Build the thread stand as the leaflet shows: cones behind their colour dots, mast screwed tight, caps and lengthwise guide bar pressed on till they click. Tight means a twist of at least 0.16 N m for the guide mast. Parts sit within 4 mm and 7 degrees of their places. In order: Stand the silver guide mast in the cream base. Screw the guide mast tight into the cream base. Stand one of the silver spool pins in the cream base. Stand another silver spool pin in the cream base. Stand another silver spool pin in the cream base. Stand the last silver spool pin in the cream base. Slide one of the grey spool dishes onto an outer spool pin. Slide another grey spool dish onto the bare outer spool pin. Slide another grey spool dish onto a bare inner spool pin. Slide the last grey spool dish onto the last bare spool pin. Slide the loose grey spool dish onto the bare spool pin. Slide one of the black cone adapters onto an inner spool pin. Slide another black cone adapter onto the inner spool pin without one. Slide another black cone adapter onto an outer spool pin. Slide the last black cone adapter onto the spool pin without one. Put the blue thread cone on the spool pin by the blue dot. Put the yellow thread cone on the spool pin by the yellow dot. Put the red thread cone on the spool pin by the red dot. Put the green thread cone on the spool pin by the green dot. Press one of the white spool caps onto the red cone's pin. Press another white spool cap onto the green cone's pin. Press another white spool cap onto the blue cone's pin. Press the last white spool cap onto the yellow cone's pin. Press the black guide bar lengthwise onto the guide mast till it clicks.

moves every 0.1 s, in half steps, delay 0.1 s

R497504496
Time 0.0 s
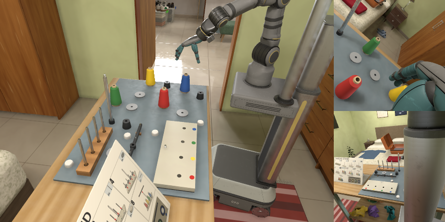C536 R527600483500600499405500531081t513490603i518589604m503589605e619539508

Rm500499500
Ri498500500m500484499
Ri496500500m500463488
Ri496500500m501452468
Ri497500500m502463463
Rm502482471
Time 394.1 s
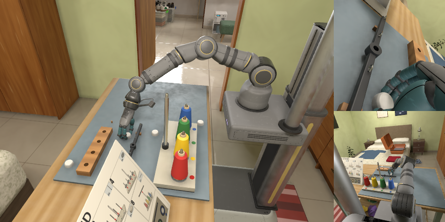C536 R463661424500600500452500412023t513522604i518556605m503557605e541583469

R500472500500506500500
R499440502500512500500
R501414503500518500500
R501382503500526500500
R503362499500532500500t501512497
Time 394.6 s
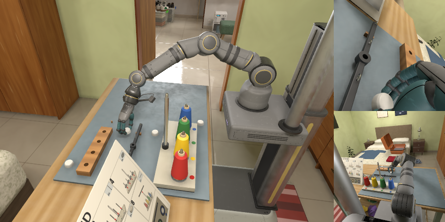C536 R463652424500600500447500415023t513521604i518556605m504557605e543577469

R505346494500536500500t501514496i500493498m500495498
R508342484500536500500t501516496i500492498m500494498
R520350459500538500500t501514496i500493498m500495498
R535370428500538500500t500512497i499494498
R552410394500538500500t500511497
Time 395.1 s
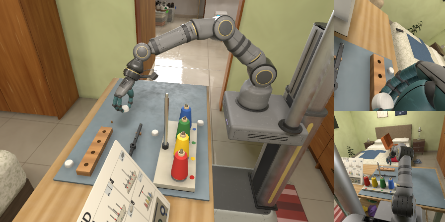C536 R464622421500600500429500429022t513521604i518556605m503557605e554560463

R566448370500538500500
R584480360500538500500
R600496364500538500500t501513497i500492498
R620504381498538499500t501515496m500494498
R638508398497538501500t501516496i500491498
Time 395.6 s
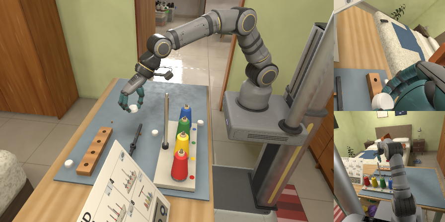C536 R477609397500600501414501450023t513521604i517556605m503557605e567550449

R649516419497538501500
R651518436500536500500m501494498
R632532453500532500500
R603548466500528500500
R568556480500522500500
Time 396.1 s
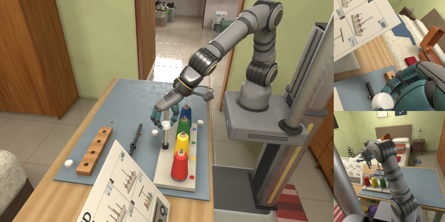C536 R505611381500600500404500472022t513522604i518556605m503557605e584544443

R538552490498518499500t500510497i499494498m500495498
R518538495
hold
hold
hold
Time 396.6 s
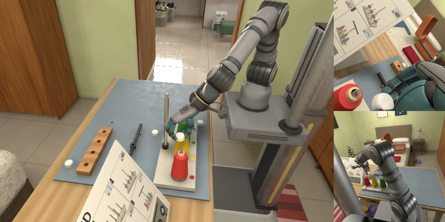C536 R514620378500600500401500483023t513521604i517556605m503556605e587544440

hold
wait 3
R498498504
R498494504
R498494504
hold
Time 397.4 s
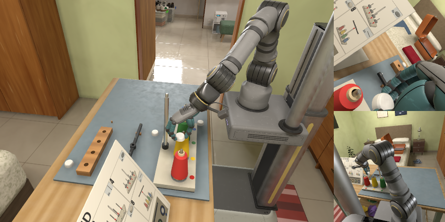C536 R514619378500600500401500483023t513521604i517556605m503556605e587544440

hold
hold
R501504489
R502506477
R505508462
R508510457
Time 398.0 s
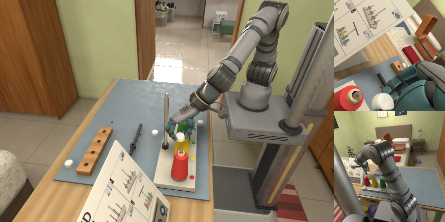C536 R514619376500600500401500483023t513521604i517556605m503556605e586544440

R506514461
R505518471
R503522484
R501522494
R500522500
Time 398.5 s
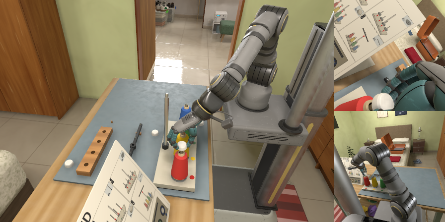C536 R515622369500600500401500483023t513521604i517556605m503556605e585547435

R499522502
R499520502
R499518502
hold
hold
